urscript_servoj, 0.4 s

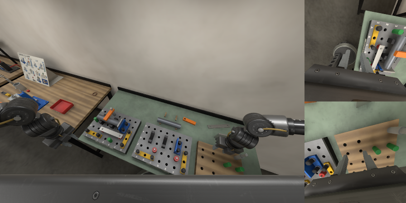R joints 78 68 -122 129 -56 -29 -17, 286 -404 153, 0 0 -100, -35 -94 0, 46. L joints 88 78 -112 130 -71 -16 25, 310 449 227, 0 0 -100, 91 -42 0, 32. Torso joints 941. Base. Head 0 51. Camera 127 0 811, 63 0 -78, 0 -100 0
servoj([1.3628, 1.1935, -2.1294, 2.2494, -0.9822, -0.5079, -0.2971]) # right
rq_move(149) # right
servoj([1.5327, 1.3645, -1.9584, 2.2736, -1.2399, -0.2763, 0.4312]) # left
rq_move(181) # left
set_torso([0.941])
set_base([0.000, 0.000, 0.0000])
set_head([0.0014, 0.8917])

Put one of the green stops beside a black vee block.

servoj([1.2555, 1.4402, -2.1630, 2.2000, -0.7888, -0.5169, -0.6626]) # right
servoj([1.5310, 1.3608, -1.9592, 2.2675, -1.2379, -0.2754, 0.4286]) # left
set_base([0.000, 0.000, 0.0002])
